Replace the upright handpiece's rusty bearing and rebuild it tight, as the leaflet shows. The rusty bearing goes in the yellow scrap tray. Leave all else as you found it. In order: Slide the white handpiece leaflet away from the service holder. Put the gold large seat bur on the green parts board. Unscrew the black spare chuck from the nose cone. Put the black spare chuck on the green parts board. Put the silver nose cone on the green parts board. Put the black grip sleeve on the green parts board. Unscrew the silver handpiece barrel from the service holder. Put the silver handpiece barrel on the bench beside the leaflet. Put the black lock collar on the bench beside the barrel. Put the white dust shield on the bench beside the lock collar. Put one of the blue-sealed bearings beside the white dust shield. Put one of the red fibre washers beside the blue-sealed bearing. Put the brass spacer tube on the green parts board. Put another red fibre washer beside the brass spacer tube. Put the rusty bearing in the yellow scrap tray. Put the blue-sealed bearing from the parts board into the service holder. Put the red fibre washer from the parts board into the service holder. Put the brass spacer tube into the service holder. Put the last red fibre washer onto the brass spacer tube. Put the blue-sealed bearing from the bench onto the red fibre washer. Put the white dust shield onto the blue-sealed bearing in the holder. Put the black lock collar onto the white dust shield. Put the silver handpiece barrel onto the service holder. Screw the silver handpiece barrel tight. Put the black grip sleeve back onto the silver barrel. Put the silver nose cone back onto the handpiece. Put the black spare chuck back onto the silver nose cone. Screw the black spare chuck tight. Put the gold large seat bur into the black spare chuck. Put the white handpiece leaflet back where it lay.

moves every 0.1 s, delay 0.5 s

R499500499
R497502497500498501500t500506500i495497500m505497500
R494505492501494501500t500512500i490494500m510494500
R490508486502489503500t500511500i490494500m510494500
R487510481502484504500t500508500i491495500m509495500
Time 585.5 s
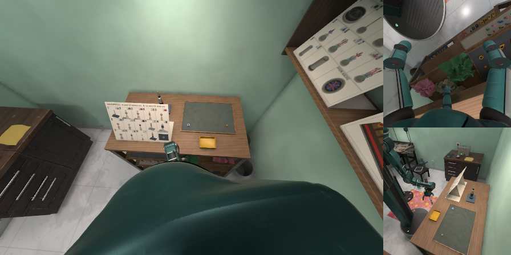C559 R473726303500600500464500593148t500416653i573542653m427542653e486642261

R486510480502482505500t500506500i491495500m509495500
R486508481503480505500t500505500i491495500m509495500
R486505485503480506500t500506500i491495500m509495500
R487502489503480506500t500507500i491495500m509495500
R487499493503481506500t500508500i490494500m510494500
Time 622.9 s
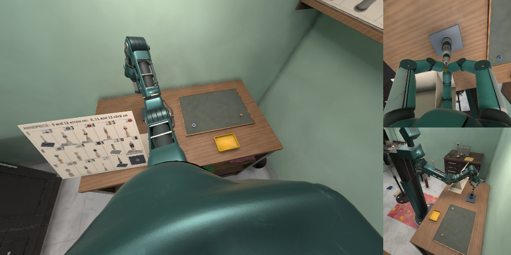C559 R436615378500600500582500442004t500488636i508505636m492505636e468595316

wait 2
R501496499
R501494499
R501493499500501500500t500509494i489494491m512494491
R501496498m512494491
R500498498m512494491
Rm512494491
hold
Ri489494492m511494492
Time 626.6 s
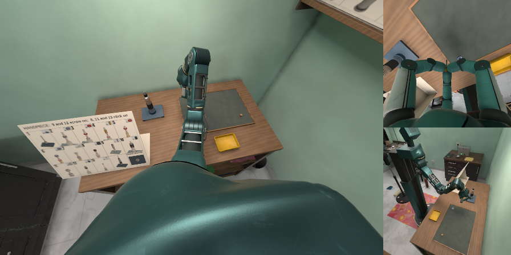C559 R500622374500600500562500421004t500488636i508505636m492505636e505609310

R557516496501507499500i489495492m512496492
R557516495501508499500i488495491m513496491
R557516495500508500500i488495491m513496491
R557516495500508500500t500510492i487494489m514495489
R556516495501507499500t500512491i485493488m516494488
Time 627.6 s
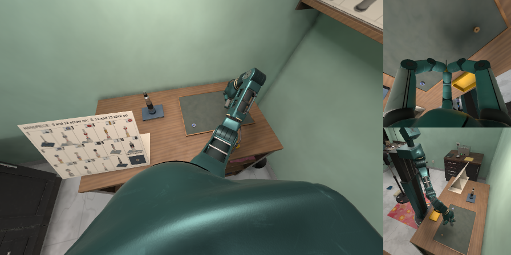C559 R558639369499600499538500408004t500488635i508505636m492505636e534606301

R504512499i485493488m516494488
R501504499t500509494i489496492m512497492
R500500499501501500500i489496492m511497492
Ri489496492m512497492
Ri489496492m512497492
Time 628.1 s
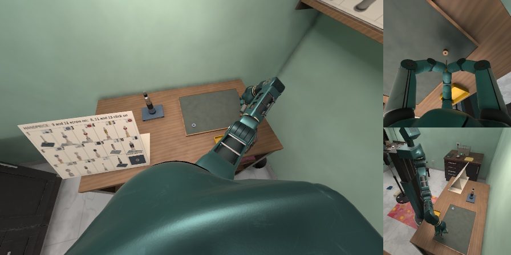C559 R578649368500600499530499405003t500488635i508505636m492504636e542599301

R499500499i489496492m512497492
R497503501i489496492m512497492
R495505504i489496492m512497492
R496506503i489496492m512497492
R499505501i489496492m512497492
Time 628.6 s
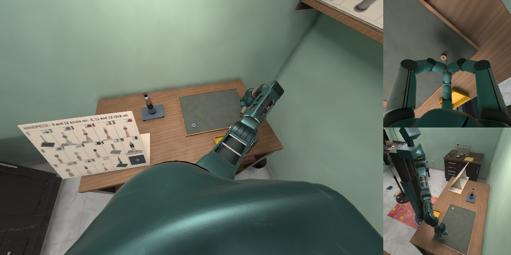C559 R579650368500600500530500404004t500488636i508505636m492505636e542599300

R500506499i489496492m512497492
R500505499i489496492m512497492
Ri489496492m512497492
Ri488496492m512497492
Ri488496492m512497492
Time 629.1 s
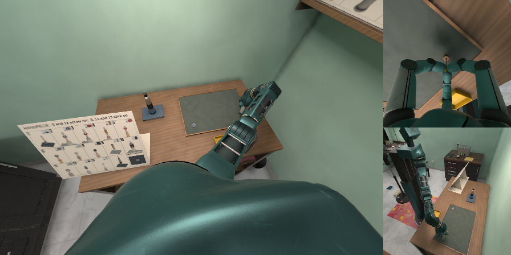C559 R577652369500600500530500404004t500488636i508505636m492505636e541599301

Ri488496492m512497492
Ri488496492m512497492
R500504499i488496492m512497492
R500508499t500507495i491497494m509498494
R500507498t500502498i497499498m503499498
Rt500499500i501500500m499500500
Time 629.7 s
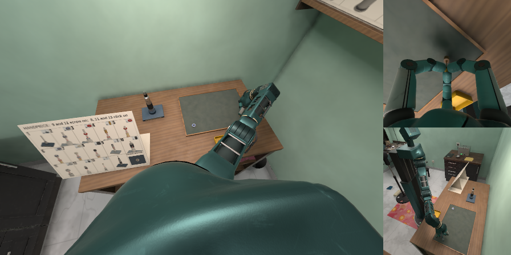C559 R577654370500600500530500404004t500488636i508505636m492505636e541599301

R500500499t500499500
Rt500499500i501501500m499501500
Rt500498499i502501499m498501499
Rt500494499i506503499m494504499
Rt500491500i508505500m492505500
Rt500495501
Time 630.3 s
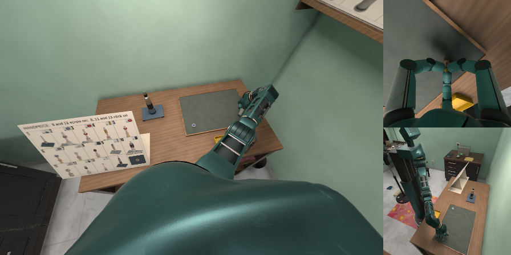C559 R577656369500600500530500404008t500486636i510506636m491505636e541600301

hold
hold
hold
R498489499
R493478499500499500500t500498500i502501500m497502500
R480474500500498500500t500497500i503502500
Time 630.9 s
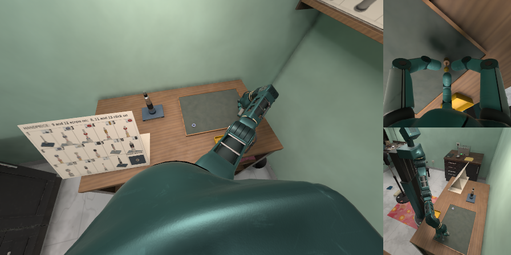C559 R577656370500600500530500404025t500478636i518510636m483510636e541600301

R465477500500497500500
R453481501500496500500t500499500
R446482502500496500500
R444484502499496501500
R443484502499496501500
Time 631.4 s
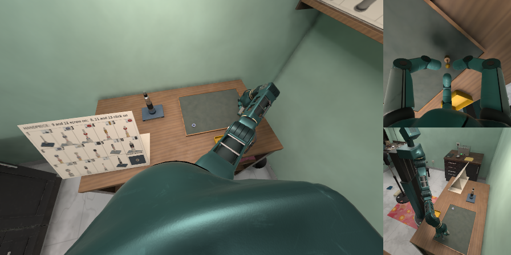C559 R575651370500600500530500405029t500477636i519511636m480511636e539602301

R443483502500495501500
R443483502500495500500
R444483502500495500500
R443484503499496501500
R444484503499496501500
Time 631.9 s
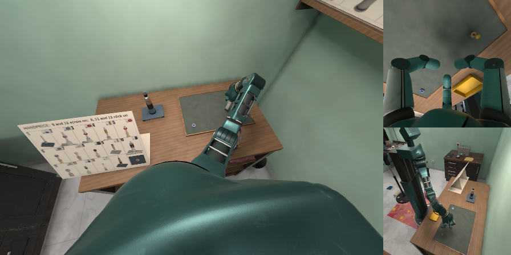C559 R550641371500600500537500407033t500476636i521512636m479512636e526611302

R444483502500495501500
R444483502500495500500
R444483502500496500500
R443483502500496500500
R443483502500495501500
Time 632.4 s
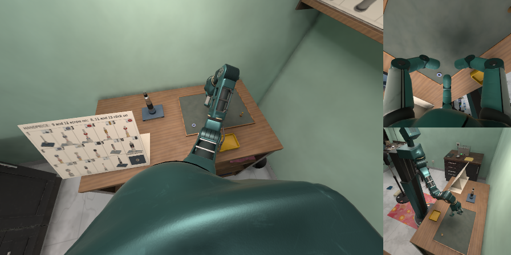C559 R521633373500600500544500410033t500476636i521512636m479512636e512613306

R444483502500495501500
R444484502500496500500
R444483502500496500500
R443483502500495500500
R443484502501495501500
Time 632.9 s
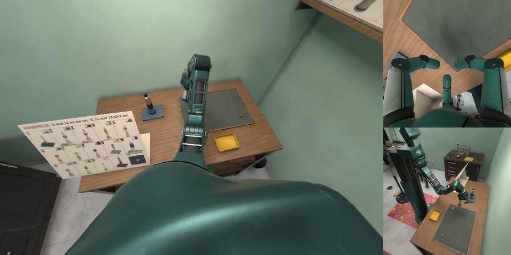C559 R492624374500600500551500414033t500476636i521512636m479512636e496610311

R443487502501496501500
R445493502500496500500
R449498502500496500500
R461501501
R474501500501498501500
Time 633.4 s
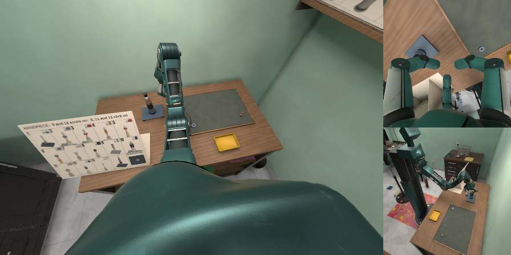C559 R463615376500600500558499419033t500476636i521512636m479512636e480602315

R488501499
R496500499
hold
hold
R501507499
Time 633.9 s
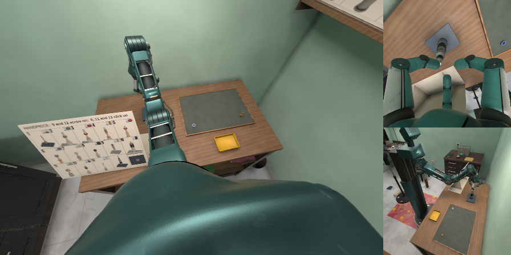C559 R438613378500600499563499422033t500476636i521512636m479512636e467596315

R501515499
R501523499
R500525499
R500522498
R500515498
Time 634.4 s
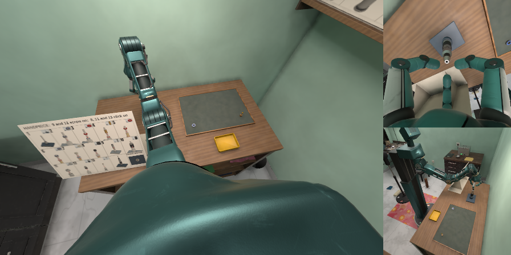C559 R436614378500600500563500423033t500476636i521512636m479512636e466596314

R501507499500501500500
R501502499500503500500
hold
hold
hold
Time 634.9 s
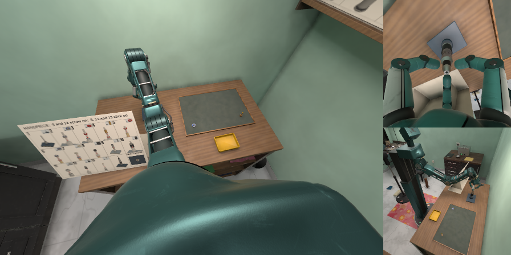C559 R436624378500600500563500423033t500476636i521512636m479512636e467602311

Rt500505500i496498500m504498500
hold
Rt500505500i496498500m504498500
Rt500503500i496498500m504498500
Rt500503500i496498500m504498500
Rt500503500i496498500m504498500
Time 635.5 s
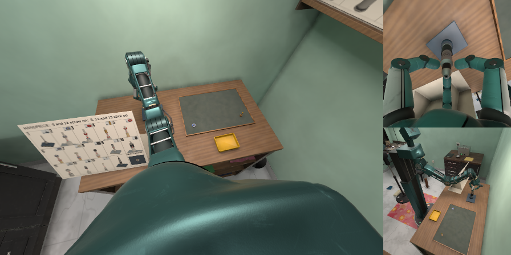C559 R436626378500600500561500421032t500476636i521512636m479512636e467603311

Rt500499500i496498500m504498500
Ri496498500m501500500
Rt500503498i496498497m504498497
Rt500511494i488493490m513493490
Rt500514491i485491486m516490486
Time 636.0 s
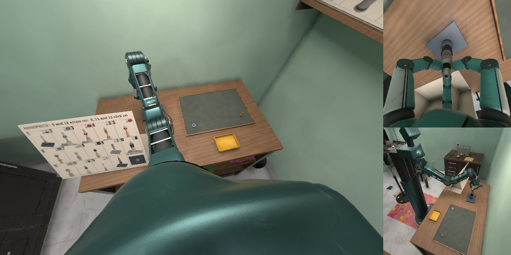C559 R436626378500600500561500421018t500482637i515509636m485509636e467603311

Rt500512492i485492488m515491488
hold
hold
hold
R500498499
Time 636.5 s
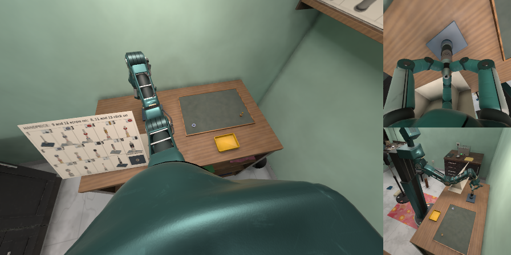C559 R436626378500600500561500421014t500484636i512507636m487507636e467603311

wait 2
R500498499500477500500
R500498499500454500500
R500499499500442500500i484491487m516491487
R500499499500442501500t500514490i482490485m518490485
R500499499500442501500t500513491i483491486m518491486
R500499499500446501500t500514490i481490484m519490484
R500498498500464501500t500516488i479489481m521489481
R500498498500484501500m521489481
Ri479489481m521489481
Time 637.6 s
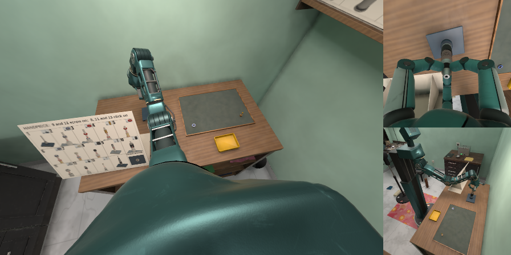C559 R436626378501600500596499471014t500484636i513507636m487507636e470595316

Rt500515489i480489483m520490483
Rt500510493i486492489m515493489
R500499498500501500500t500504497i494497496m506497496
Rt500499500i500500501m500500501
R500499498501502500500t500499500i501501500m499500500
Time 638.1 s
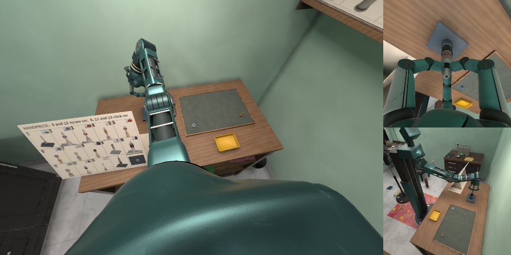C559 R436626378500600500594500533013t500484636i513507636m487507636e471583321

R501499498501504500500t500498500i502501500m499501500
R501500498500520500500t500498500i502501499m498501499
R501500499500540500500t500497499i502501499m498501499
R501501498500552500500m498501499
R500500498500556500500t500499500i502501500m498501500
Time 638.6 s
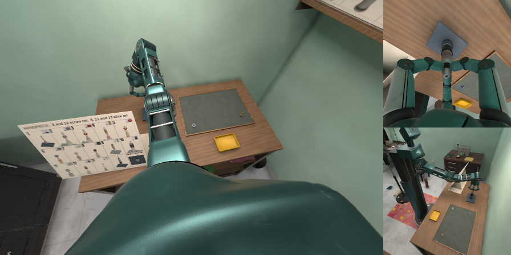C559 R436625378500600500595500532016t500483636i514508637m486508637e471583321

R500500498500557500500
R499500498500556500500t500502501i499500501m501500501
R499500498500539500500t500505501i496498501m504498501
R500500499500518500500t500505500i496498500
R501500499t500505500i495497500m505497500
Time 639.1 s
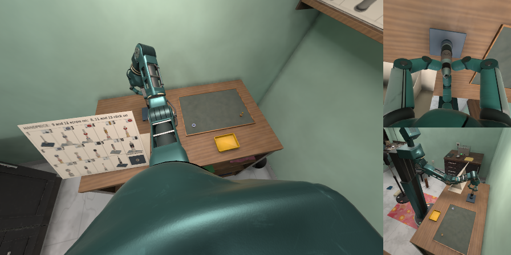C559 R436625378500600500594500466022t500480636i516509636m483510636e471597315

Rt500500499i498499499m502499499
R501500498500482499500t500505496i492495494m508495494
R501500498500459499500t500510492i487492488m514492488
R501500499500445500500t500511492i485492488m514492488
R501499499500441501500t500512492i485491488m515491488
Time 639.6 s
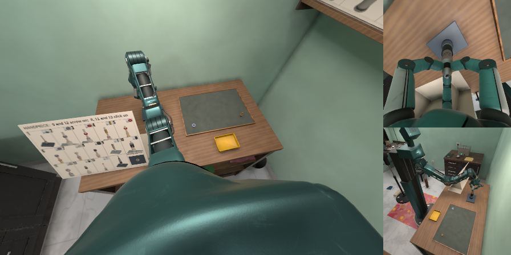C559 R436625378499600500561500421016t500484637i514508637m486508637e467602311

R501499499500442501500
R501499499500443501500t500510493i486492489m514492489
R500499499500460501500t500505497i493496496m507496496
R500499499500482501500t500499500i499500500m501500500
Ri501500500m499500500
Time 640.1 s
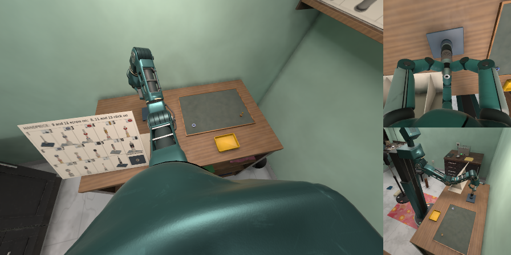C559 R436626378501600500597499476014t500484635i513507636m487507636e470596316

R501499498500501500500t500498500i502501500m499501500
R501500498499517500500t500498499i502501499m498501499
R501500499500537500500t500497499i502501499m498501499
R501500498500551500500t500498500
R500499498500555500500i502501500m498501500
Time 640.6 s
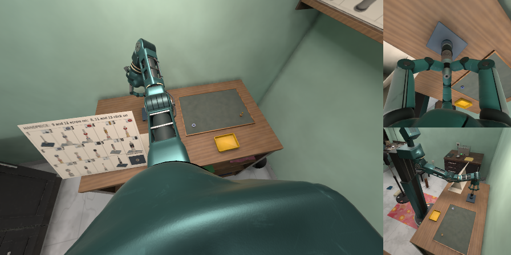C559 R435625378500600501595500532016t500483636i514508637m486508637e470583321

R499500498500557500500
R499500498500557500500t500501501i500500501m500500501
R500500498501543500500t500505501i496498501m504498501
R500500499501522500500
Rt500505500i496497500m504497500
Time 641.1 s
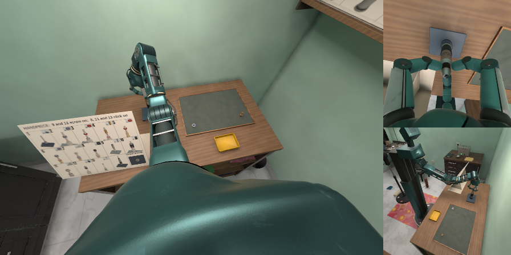C559 R436625378500600500595500470022t500480636i516509636m484509636e471597316

R501500499500501500500t500499500m500500499
R501500498500486500500t500504497i493496495m507496495
R501500498500464499500t500509493i488493490m513492490
R500500499500447499500m512493491
R500499499500441500500t500509494
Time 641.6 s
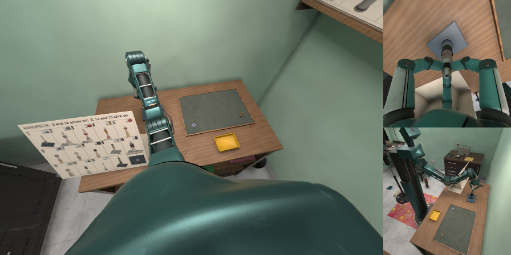C559 R436625378500600500561500421016t500484637i514508637m486508637e467602311

R501499499500442501500t500510493i487493490m513492490
R501499499499443501500t500511493i486492489m515491489
R500499498500456501500t500506497i492495495m508495495
Rt500499500i500500501m501500500
Ri501500500m499500500
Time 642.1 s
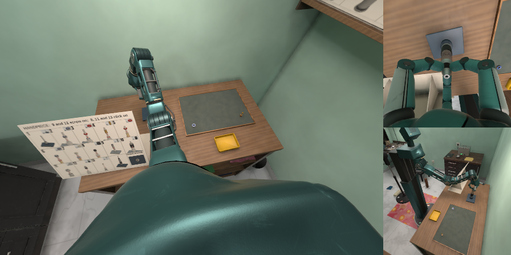C559 R436625378501600500596499473014t500484636i513507636m487508636e470596316

Rt500498500i501501500m499501500
Rt500498499i501501499m498501499
R501500499t500497499i502501499m498501499
Rt500498500i502501499m498501500
hold
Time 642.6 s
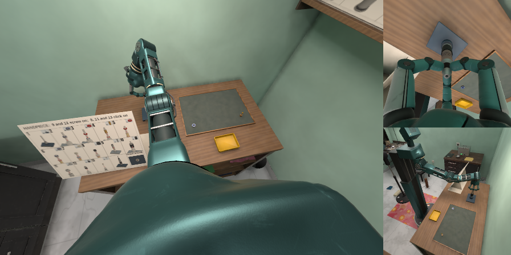C559 R435625378500600500595500531016t500483636i514508637m486508636e471584321

R501499499500511500500i502501500
R501500499500532500500m499501501
R501501498500548500500
R500500497500555500500
R499499498500557500500
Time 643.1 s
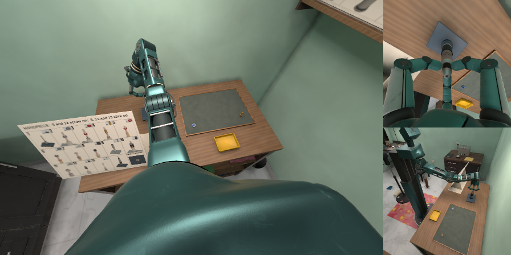C559 R436625378500600500595500531022t500480636i516509636m484509636e471584321

R499500498500557500500
R499500499501547500500t500505501i496498501m505497500
R500500498501526500500
R500500498500509500500t500505500i496498500
R501500499t500499500i495497500m500500499
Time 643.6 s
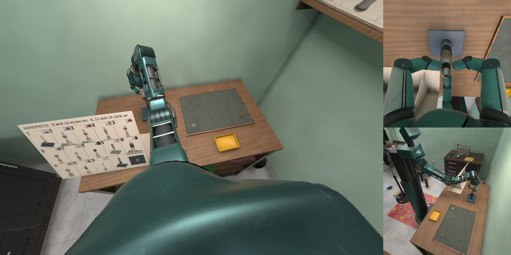C559 R436625378500600500589500455024t500480636i518510636m483510637e470599314

R501500499500490500500t500501498i497499498m503498498
R501500499500468499500t500506495i492495493m510494493
R501500499500450499500t500510493i489493490m514492490
R500499499500443500500t500510494i489493491
R501499499500442501500t500511494i487493491m514492490
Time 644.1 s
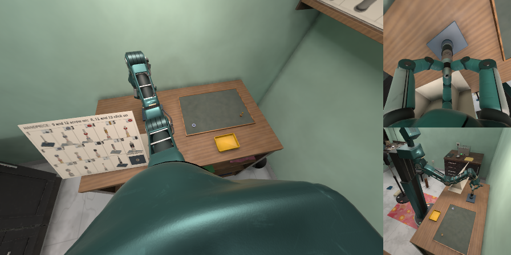C559 R436625378500600500561500421016t500483637i514508637m486508637e467602311

R501499499500442501500t500511493i486492489m515491488
R500499499500452501500t500507496i491495494m510494493
R500499499499473501500t500501499i498499499m502499499
Rt500499500i501500500m499500500
R500499498500500500500t500498500i501501500m499501500
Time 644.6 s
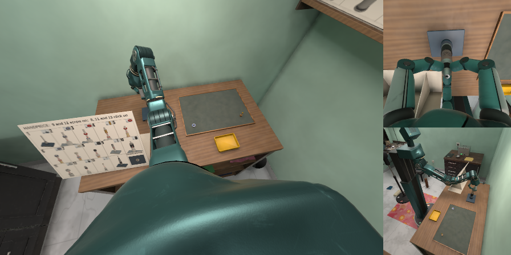C559 R436625378501600500599499488014t500484636i513507636m487507636e471594317

R500499498501510500500t500498499i502501499m499501499
R501500499500529500500t500498499i502501499m498501499
R501500499500546500500t500498500i502501500
R501500498500554500500t500499500
R500500497500556500500i502501500m498501500
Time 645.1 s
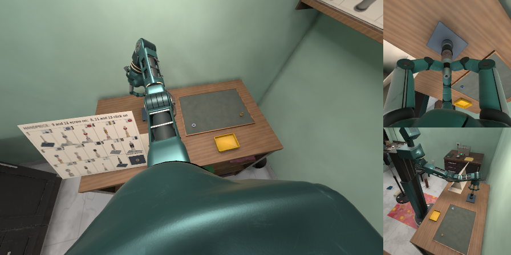C559 R436625378500600500595500532017t500482636i514508636m486508637e471583321

R499500498500557500500t500499501
R499500499500551500500t500504501i497498501m503498501
R499500499501531500500t500505501
Rt500505500m504498500
R501500498500502499500t500502500i495497500m500500499
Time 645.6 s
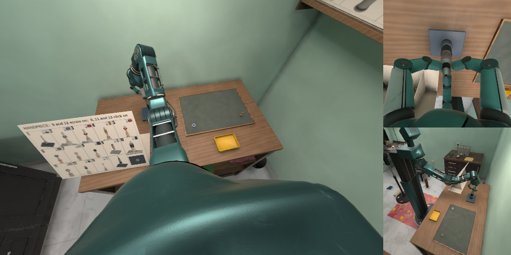C559 R436625378500600500591500459022t500480635i517510636m484509636e470598315

R501500498500494499500t500502498i495497497m505497497
R501500498500473500500t500507494i490494491m511493492
R501500498500453500500t500510492i487492488m515492489
R501499499500443500500t500509494i489494491m511493492
R501499499500441500500t500510494i488493491m513493491
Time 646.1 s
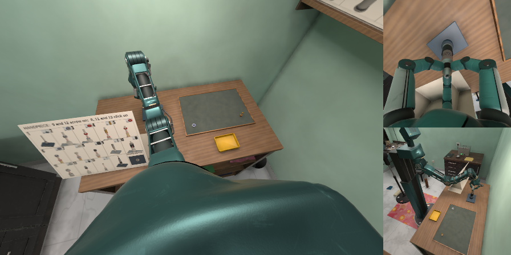C559 R436625378500600500562500421016t500484637i514508637m485508637e467602311

R501499499500442501500t500511493i486492489m514492489
R501499499500448501500t500508495i490494492m511494492
R501499498500468501500t500502499i497498498m503498498
Rt500499500i501500500m499500500
R501499498t500498500
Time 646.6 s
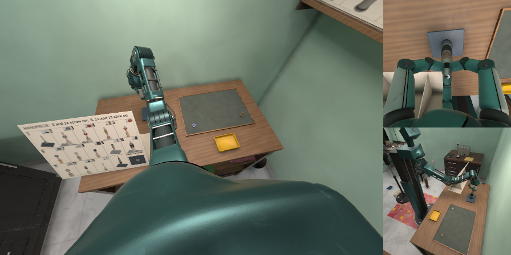C559 R436625378501600500599499484014t500485636i513507636m487508636e471595317

R501499498500506500500t500498500i501501500m498501500
R501500499500525500500t500498500i502501500m498501500
R501500499500544500500t500498499i502501499m498501499
R500500498500554500500m498501500
R499499498500556500500
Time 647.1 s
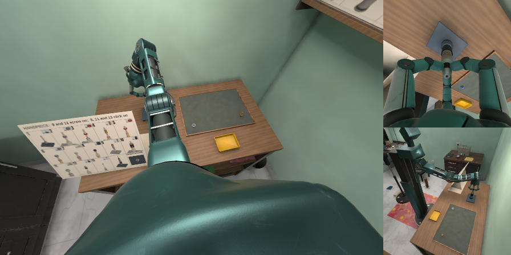C559 R436625378500600500595500532017t500483636i514508636m486508636e471584321

R499500498500557500500t500500501i501501500
R500500498500553500500t500502501i498499501m502499501
R500500498501535500500t500505501i497498501m504498501
R500500499501516500500i496498500
Rt500502500i496497500m505497500
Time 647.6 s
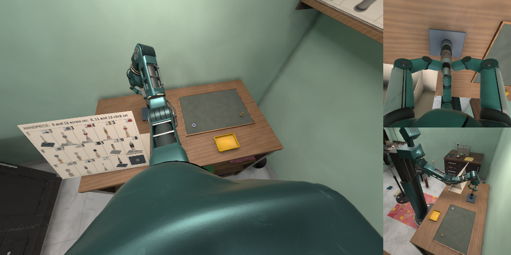C559 R436625378500600500593500462022t500480635i516509636m483510636e470598315

Rt500500499i499499499m501499499
Rt500505496i493496495m507496494
Rt500510493i488493490m513492489
Rt500513492i484491487m517490486
Rt500511493m516491487
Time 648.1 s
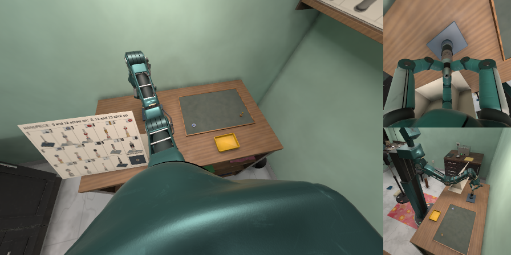C559 R436625378500600500561500420016t500484637i514508637m486508637e467603311

R500499499500487500500
R501499499500465500500
R501499499500449500500
R501499499500443500500
R501499499500442500500
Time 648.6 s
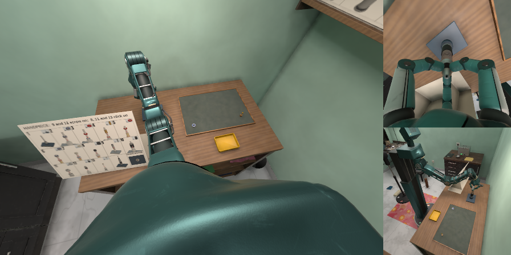C559 R436625378500600500561500421014t500485635i512507635m487508636e467603311

R501499499500442500500
R501499498500453501500t500506496i491495494m509494494
R501499498499475501500t500501500i499499500m501499500
Rt500499500i501500500m499500500
R501499498500501500500t500498500i501501500m499501500
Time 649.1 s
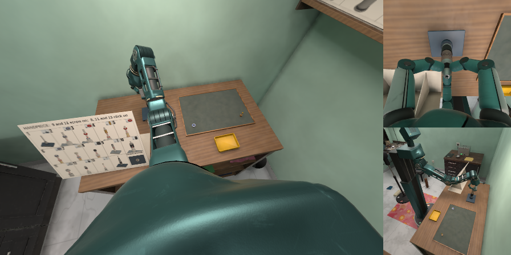C559 R436625378501600500600499490014t500485635i512507635m487508636e471593317

R501500498500511500500t500498499i501501499m498501499
R501500498500531500500t500498499i502501499m498501499
R501500498500547500500t500498500m498501500
R500500498500555500500
R500500498500556500500
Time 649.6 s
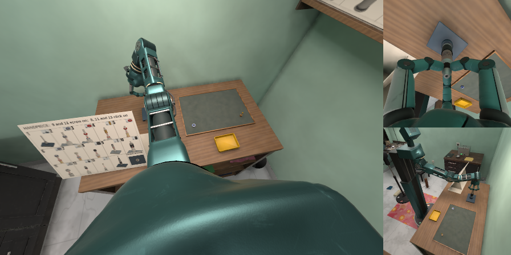C559 R436625378500600500595500532017t500483636i514508636m485509637e471583321

R499500498501557500500i501501500
R499500499501549500500t500504501i497498501m504498500
R499500499500528500500t500505501
R500500499500510500500m504498500
R501500498500502499500t500500499i499499499m501499499
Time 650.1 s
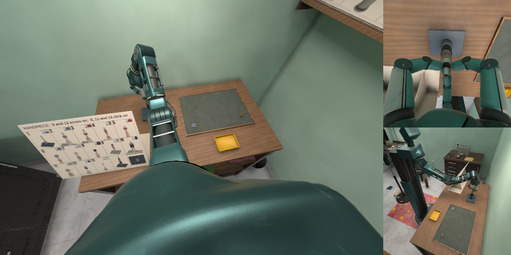C559 R436625378500600499590500457022t500480636i516509635m483510636e470598315

R501500498500492499500t500505496i492496494m508496494
R501500498500471500500t500510492i487492489m514492489
R501500499500451500500t500512491i484491487m516491487
R501499499500442500500t500511492i485491488m515492488
R501499499500441500500m514492489
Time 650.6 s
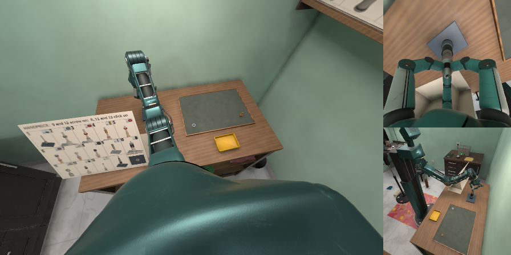C559 R436625378500600500561500421016t500484637i514508637m485508637e467602311

R501499499500443501500
R501499499500450501500t500507495i490494493m510494493
R501499499500471501500t500502499i497498499m503498499
Rt500499500i501500500m499500500
Rt500498500i501501500
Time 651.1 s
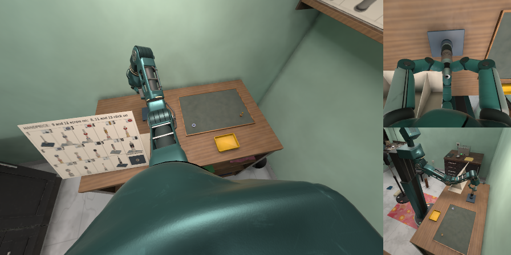C559 R436625378501600500599499487014t500485635i513507635m487508635e471594317

R501499498499507500500t500498499i502501499m499501499
R501500499499526500500t500498500i502501500m498501500
R501500499500545500500t500498500i502501500m498501500
R500500498500554500500
R499499497501556500500
